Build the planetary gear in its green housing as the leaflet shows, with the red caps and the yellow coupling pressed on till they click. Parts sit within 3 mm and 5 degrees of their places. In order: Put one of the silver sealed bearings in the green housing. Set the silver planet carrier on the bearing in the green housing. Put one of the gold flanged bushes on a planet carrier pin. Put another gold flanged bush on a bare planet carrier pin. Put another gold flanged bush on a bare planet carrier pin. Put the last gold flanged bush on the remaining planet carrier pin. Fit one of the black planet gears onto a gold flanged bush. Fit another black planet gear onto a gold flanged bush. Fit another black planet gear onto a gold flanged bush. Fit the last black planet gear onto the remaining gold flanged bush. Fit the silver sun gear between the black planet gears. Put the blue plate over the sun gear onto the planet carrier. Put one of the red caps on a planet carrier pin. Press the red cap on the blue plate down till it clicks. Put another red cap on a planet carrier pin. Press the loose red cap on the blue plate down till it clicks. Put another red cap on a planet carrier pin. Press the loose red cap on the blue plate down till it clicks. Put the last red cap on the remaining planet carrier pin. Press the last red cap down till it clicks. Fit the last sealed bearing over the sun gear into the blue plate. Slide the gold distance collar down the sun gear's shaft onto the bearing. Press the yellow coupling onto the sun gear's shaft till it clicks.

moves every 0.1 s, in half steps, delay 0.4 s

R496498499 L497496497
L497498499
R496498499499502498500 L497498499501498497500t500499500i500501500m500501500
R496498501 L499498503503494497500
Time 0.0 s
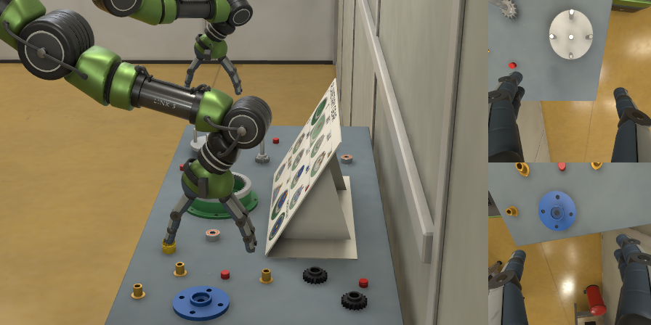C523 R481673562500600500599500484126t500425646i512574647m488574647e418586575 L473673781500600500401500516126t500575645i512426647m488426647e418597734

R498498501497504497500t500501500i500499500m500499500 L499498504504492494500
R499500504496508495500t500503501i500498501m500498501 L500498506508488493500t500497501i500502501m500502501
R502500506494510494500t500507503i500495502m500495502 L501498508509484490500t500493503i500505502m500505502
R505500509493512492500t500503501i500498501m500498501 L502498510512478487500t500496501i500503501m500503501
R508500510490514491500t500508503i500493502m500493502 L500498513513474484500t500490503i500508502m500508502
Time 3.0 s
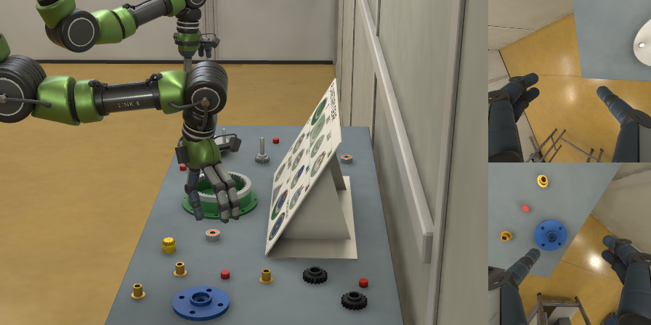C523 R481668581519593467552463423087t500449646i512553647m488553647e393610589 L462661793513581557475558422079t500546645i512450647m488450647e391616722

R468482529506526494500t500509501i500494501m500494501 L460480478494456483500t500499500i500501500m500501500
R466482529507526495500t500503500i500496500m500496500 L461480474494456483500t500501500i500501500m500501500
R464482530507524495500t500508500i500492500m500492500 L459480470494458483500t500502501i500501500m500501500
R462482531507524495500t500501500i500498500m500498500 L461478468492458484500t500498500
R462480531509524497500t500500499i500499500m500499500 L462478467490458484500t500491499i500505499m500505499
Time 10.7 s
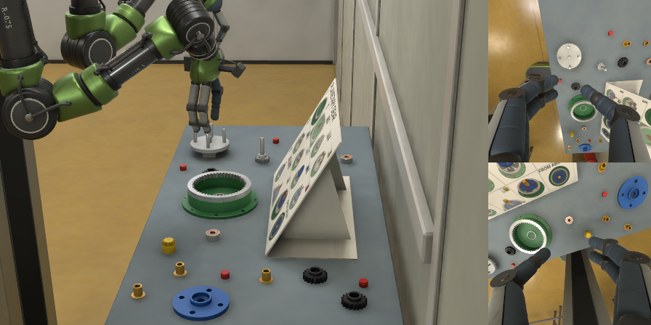C523 R478645638500600500467500406055t500463645i512536647m488536647e396627610 L471638763500600500597500476032t500525645i512476646m488476646e403627714

R497556499e500556500 L497554499e500556500
R497556499e500556500 L497554499e500556500
R497554499e500556500 L497554499e501556502
R498552501e503556501 L497552499e501556502
R498552501e503556501 L497552499e501556502
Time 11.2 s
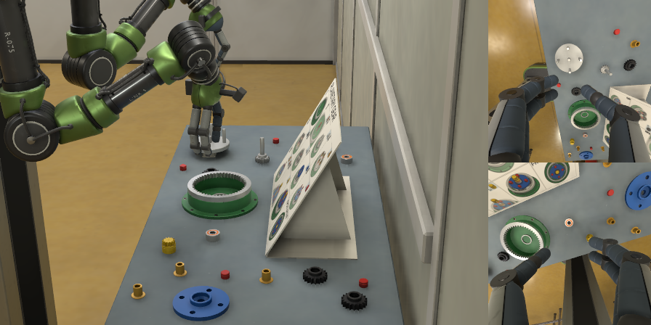C523 R478658638500600500467500406055t500463645i512536647m488536647e395638610 L471650763500600500597500476032t500525645i512476646m488476646e403638713

R498552501e502556499 L497552499e501556502
R497554499e500556500 L498554501e501556502
R497550499e503556501 L498550501e503556503
R497540499e506554500 L498540501e506554506
R497524499e506538500 L497524499e506538506
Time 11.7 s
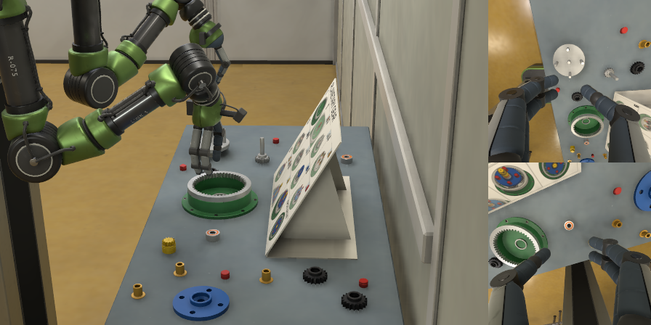C523 R478670639500600500467500406055t500463645i512536647m488536647e395652610 L471662763500600500597500476032t500525645i512476646m488476646e403652714

hold
hold
hold
R497508499
R498516501500498500500t500501500i500499500m500499500
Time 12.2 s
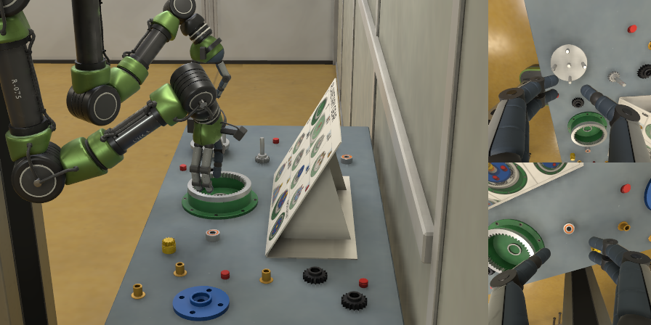C523 R478678638500600500467500405055t500463645i512536647m488536647e396660610 L471671763500600500597500476032t500525645i512476646m488476646e403660714

R498530501t500504500i500497500m500497500
R498542501500496500500t500503500
R496556501500494500500t500506499i500495499m500495499
R496566501500492500500t500502500i500498500m500498500
R496572501500492500500t500505500i500496500m500496500
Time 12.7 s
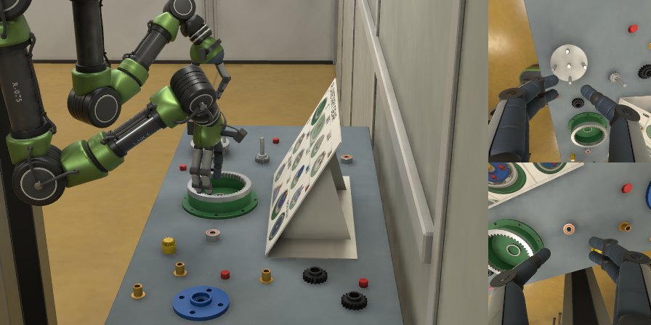C523 R478679638500600500467500405055t500463645i512535647m488535647e395661610 L471671763500600500597500476032t500525645i512476646m488476646e404661714

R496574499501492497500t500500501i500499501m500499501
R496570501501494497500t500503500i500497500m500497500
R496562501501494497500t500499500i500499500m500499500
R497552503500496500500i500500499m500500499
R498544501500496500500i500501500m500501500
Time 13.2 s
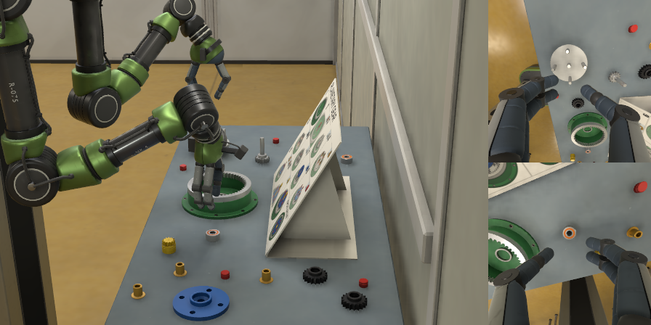C523 R478690639499600499471499404045t500469645i512531646m488531646e392661609 L471671763500600500597500476032t500525645i512476646m488476646e404661714

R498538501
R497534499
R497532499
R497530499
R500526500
